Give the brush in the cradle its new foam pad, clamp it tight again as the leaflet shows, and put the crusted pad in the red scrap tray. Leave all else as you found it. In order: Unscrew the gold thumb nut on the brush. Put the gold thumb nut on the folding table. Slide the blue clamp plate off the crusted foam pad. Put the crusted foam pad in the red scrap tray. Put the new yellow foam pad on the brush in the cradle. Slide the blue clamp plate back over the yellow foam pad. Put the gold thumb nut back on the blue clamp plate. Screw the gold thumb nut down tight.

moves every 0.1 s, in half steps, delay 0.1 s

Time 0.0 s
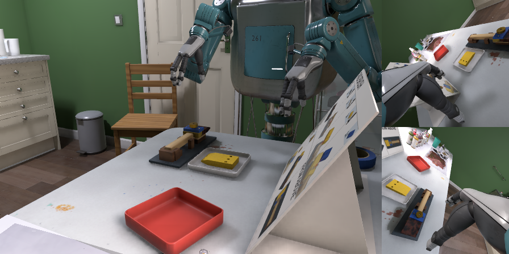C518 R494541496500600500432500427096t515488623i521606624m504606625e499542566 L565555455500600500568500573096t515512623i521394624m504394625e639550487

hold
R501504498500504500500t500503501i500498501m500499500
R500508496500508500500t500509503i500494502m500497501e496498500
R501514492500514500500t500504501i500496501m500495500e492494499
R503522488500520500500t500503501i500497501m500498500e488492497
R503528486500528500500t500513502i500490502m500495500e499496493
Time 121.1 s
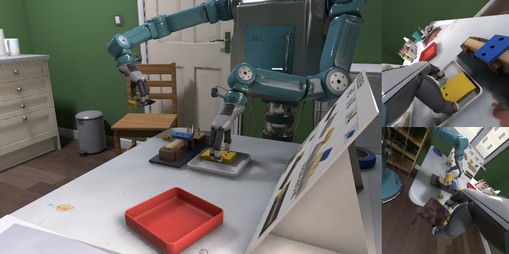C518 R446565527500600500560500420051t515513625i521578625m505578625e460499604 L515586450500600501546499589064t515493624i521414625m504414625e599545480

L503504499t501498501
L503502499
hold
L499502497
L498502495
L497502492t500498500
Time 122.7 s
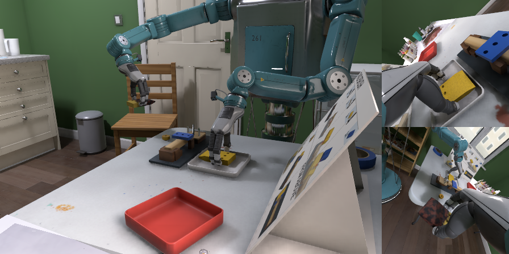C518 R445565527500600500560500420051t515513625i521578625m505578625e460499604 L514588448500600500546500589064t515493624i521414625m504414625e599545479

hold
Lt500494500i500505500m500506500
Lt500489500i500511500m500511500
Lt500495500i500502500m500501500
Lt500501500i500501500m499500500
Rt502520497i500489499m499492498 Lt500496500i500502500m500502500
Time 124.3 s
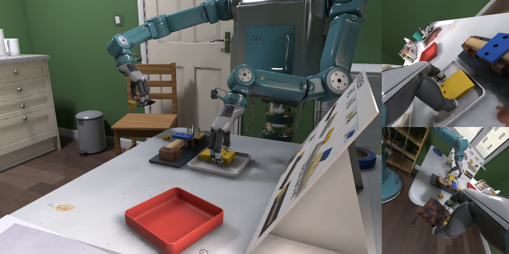C518 R446565527500600500560500420051t516513625i521578625m504578625e460499604 L514586448500600500546500589051t515487624i521421626m504420625e599545479

Rt500520497 L501464503500506500500
L500460504500514500500
L500456506500518500500
L501456509501518498500
L499458513501518498500
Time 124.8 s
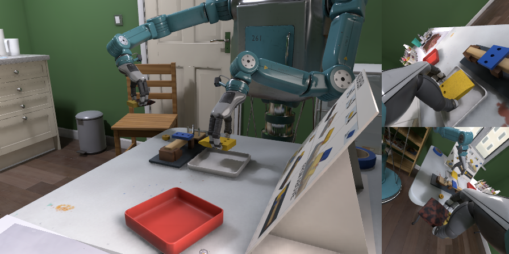C518 R446565527500600500560500420051t516513625i521578625m504578625e460499604 L515576449500600500555501584051t515487624i521421626m504420625e600544476

L498464516500520500500
L496474516500524500500
L496484516500528500500
L493488517500530500500
L492490520502532501500
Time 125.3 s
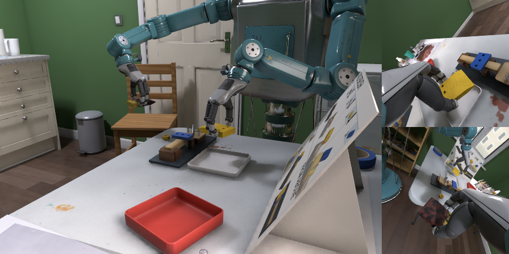C518 R446565527500600500560500420051t516513625i521578625m504578625e460499604 L514569453500600499571500570051t515487624i521421626m504420625e601542473

L489492521502534501500
L488494523500534500500t500483498i500510499
L488494525500534500500
L488494525500534500500
L487494527500534500500
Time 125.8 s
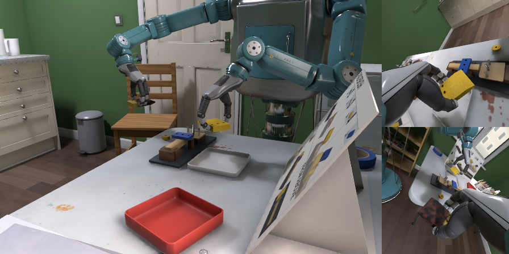C518 R445565527500600500560500420051t516513625i521578625m504578625e460499604 L511567459500600500589500545051t515487624i521421626m504420625e602540470

Rt499519497 L486492529500532500500
L483494530502532501500
L483496530502534501500
L485498531500534500500
L485498533500534500500
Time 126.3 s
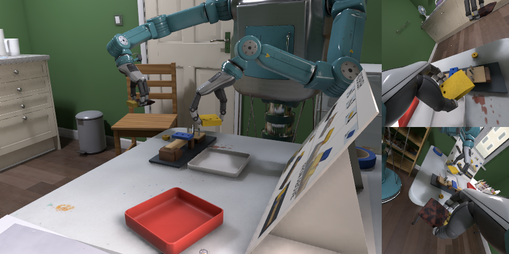C518 R445565527500600500560500420051t514512624i521578625m504578625e460499604 L507565466500600500598500520051t515487624i521421626m504420625e600538467

L485498533500534500500
L483500532500532500500
L480502537502532501500
L479502541502532501500
L480502544500532500500
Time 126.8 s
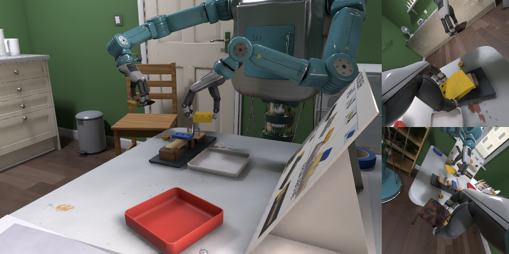C518 R446565527500600501560501420051t514512624i521578625m504578625e460499604 L502565476499600500599501486051t515487624i521421626m504420625e596535467

L480502544500532500500
R500500500498500499500t502520497 L482504538500530500500
L485506531500530500500
L490510520500524500500
L494514508500516500500
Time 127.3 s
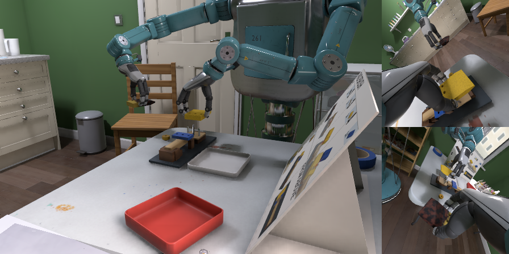C518 R446565527500600500560500420051t515512624i521578625m504578625e460499605 L498566486500600500591500460051t515487624i521421626m504420625e589533468

L497518503503510499500
L498516499
L500510500500502500500
hold
hold
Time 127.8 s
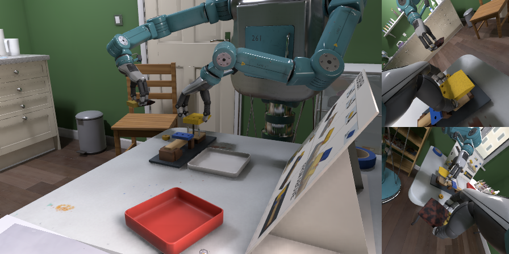C518 R445565527500600500560500420051t515512624i521578625m504578625e460499605 L497570486500600500589500454051t515487624i521421626m504420625e587533469

hold
L500500500500498500500
hold
L498502499500496500500
L498502499500496500500
L498504499500496500500
L498504499
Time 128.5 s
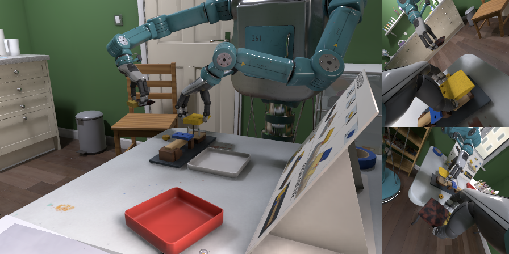C518 R446565527500600500560500420051t515512624i521578625m504578625e460499605 L497570486500600500590500456051t515487624i521421626m504420625e587533469

L498506499500498500500
L500506500
L500506500
L500504500
L500504500
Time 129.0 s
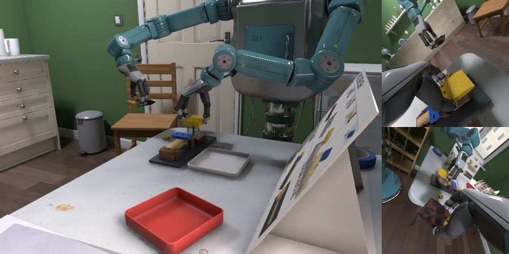C518 R446565527500600500560500420051t515512624i521578625m504578625e460499605 L497572486500600500590500457051t515487624i521421626m504420625e588533470

L500506500
L500506500
L500506500
L500504500
L500504500
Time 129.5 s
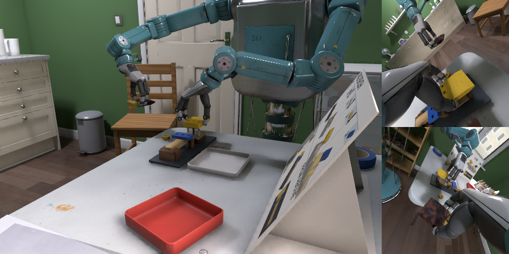C518 R446565527500600500560500420051t515512624i521578625m504578625e460499605 L497573486500600500590500457051t515487624i521421626m504420625e588534470

hold
hold
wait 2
L500502500
L500506500
L502508501
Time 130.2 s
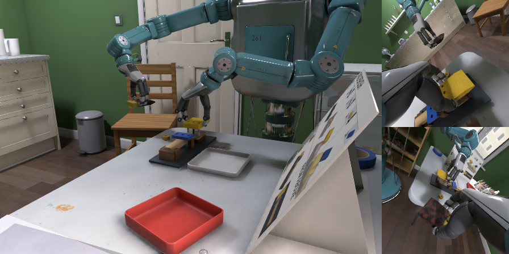C518 R446565527500600500560500420051t515512624i521578625m504578625e460499605 L497574486500600500590500457051t515487624i521421626m504420625e588534470

L502508501
L500508500
L500510500
L499508502
L500508500
